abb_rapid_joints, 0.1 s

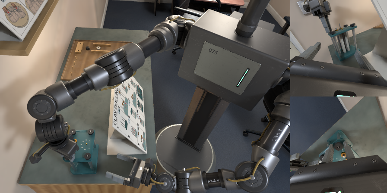R joints 98 1 129 34 73 36 43, 691 -336 172, 0 0 -100, 16 -99 0, 32. L joints 57 4 -99 61 19 18 -144, 600 -182 120, 29 -96 0, -83 -25 -50, 110. Torso joints 781. Base. Camera 808 41 920, -56 -31 -77, -56 83 7
T_ROB_R: MoveAbsJ [98.0,0.6,128.8,34.3,72.9,36.1,43.3], vmax, fine, tool0;
T_ROB_R: g_MoveTo 32.3;
T_ROB_L: MoveAbsJ [57.2,4.2,-99.0,61.1,18.9,17.7,-144.1], vmax, fine, tool0;
T_ROB_L: g_MoveTo 110.0;
Set_torso [780.9];
Set_base [0.0,0.0,0.0];

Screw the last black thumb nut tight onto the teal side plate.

T_ROB_R: MoveAbsJ [98.1,0.9,128.0,33.2,74.3,36.0,16.8], vmax, fine, tool0;
T_ROB_L: MoveAbsJ [57.7,4.5,-99.0,62.0,18.7,17.1,-144.0], vmax, fine, tool0;
Set_torso [776.8];
Set_base [-0.1,0.0,0.0];
